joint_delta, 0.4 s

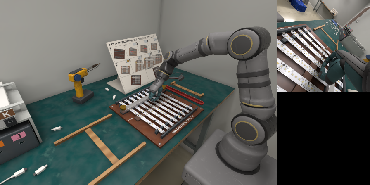R joints 11 17 3 104 39 67 -112, 444 49 29, 0 -1 -100, 9 100 -1, 0, tips 15 33 90, 16 45 91, 6 37 55. Torso joints 378. Base. Camera 58 531 450, 62 -59 -52, -68 -73 2

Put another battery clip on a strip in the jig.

R481511515515513460506500t500503498i500498499m500500500 B500500500
